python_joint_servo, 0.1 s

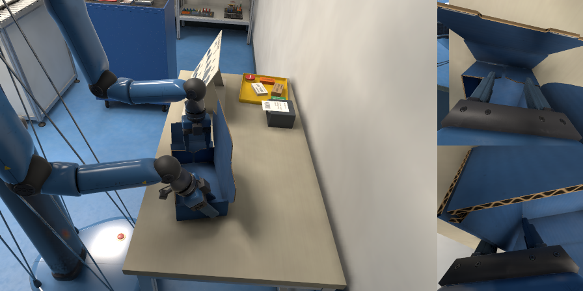R joints -13 -2 93 -2 -55 4, 535 -114 921, 57 11 -82, -18 98 1, 50. L joints -12 6 97 5 -99 -67, 476 114 962, 5 -10 -99, 98 18 3, 62. Torso joints 840. Base. Camera 515 -676 1677, 4 75 -67, 100 1 6
right.servo_j([-0.230, -0.043, 1.615, -0.029, -0.959, 0.064])
right.gripper.move(0.050)
left.servo_j([-0.203, 0.107, 1.693, 0.091, -1.730, -1.175])
left.gripper.move(0.062)
torso.move(0.840)
base.move(0.000, 0.000, 0.000)

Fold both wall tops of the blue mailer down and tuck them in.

right.servo_j([-0.215, -0.042, 1.598, -0.024, -0.943, 0.047])
left.servo_j([-0.203, 0.108, 1.674, 0.093, -1.725, -1.175])
